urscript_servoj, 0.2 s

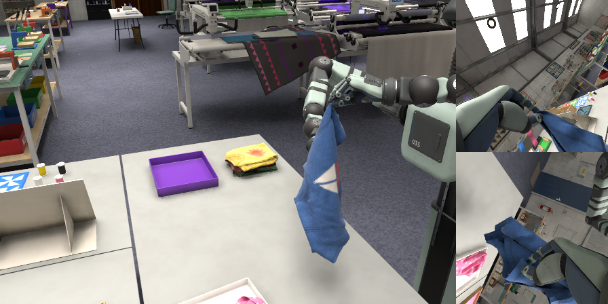R joints 121 40 47 115 -7 -5 -151, 514 -7 304, 76 42 -50, -48 87 -1, 0, tips 13 33 103, 14 46 104, 5 38 52, -8 36 47. L joints 126 53 96 116 39 14 -54, 521 68 577, 59 -45 -67, -54 40 -74, 0, tips 14 -34 103, 15 -46 104, 6 -38 53, -8 -36 47. Torso joints 798. Base. Camera 1043 870 893, -26 -86 -44, -95 30 -3
servoj([2.1042, 0.6948, 0.8117, 2.0147, -0.1192, -0.0807, -2.6320]) # right
rq_move(255) # right
set_thumb([0.013, 0.033, 0.103]) # right
set_index([0.014, 0.046, 0.104]) # right
set_middle([0.005, 0.038, 0.052]) # right
set_ring([-0.008, 0.036, 0.047]) # right
servoj([2.1947, 0.9260, 1.6681, 2.0246, 0.6809, 0.2371, -0.9354]) # left
rq_move(255) # left
set_thumb([0.014, -0.034, 0.103]) # left
set_index([0.015, -0.046, 0.104]) # left
set_middle([0.006, -0.038, 0.053]) # left
set_ring([-0.008, -0.036, 0.047]) # left
set_torso([0.798])
set_base([0.000, 0.000, 0.0000])

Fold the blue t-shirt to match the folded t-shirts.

set_thumb([0.014, 0.044, 0.099]) # right
set_index([0.016, 0.037, 0.101]) # right
set_middle([0.005, 0.038, 0.053]) # right
set_ring([-0.008, 0.035, 0.047]) # right
set_thumb([0.014, -0.043, 0.099]) # left
set_index([0.016, -0.036, 0.100]) # left
